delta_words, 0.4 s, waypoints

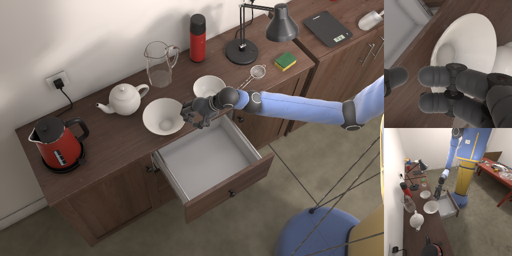R -31 1379 873, -62 77 16, -75 -64 20, 19, tips 0 -61 174, 15 -19 145, -15 -19 145. Camera 2310, 0 86 51, 100 0 0

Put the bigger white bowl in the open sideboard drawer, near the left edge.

R left 46 down 49 away 20 tipaway 0 open 1i500501500m500501500
